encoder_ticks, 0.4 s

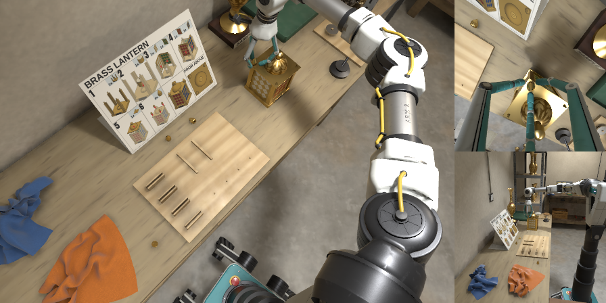R joints 64 73 -69 59 -95 82 -100, 505 -626 942, 0 0 -100, -8 -100 0, 28, tips 0 -20 200, 18 10 200, -18 11 200. Torso joints 449. Base. Camera 231 21 1808, 16 -34 -93, -80 -60 9
2775,2878,1265,2723,968,2985,908,28,0,-20,200,18,10,200,-18,11,200,449,0,0,2048

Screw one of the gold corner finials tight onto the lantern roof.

2771,2878,1271,2722,969,2984,206,24,0,-17,200,16,8,200,-15,9,199,449,0,0,2048
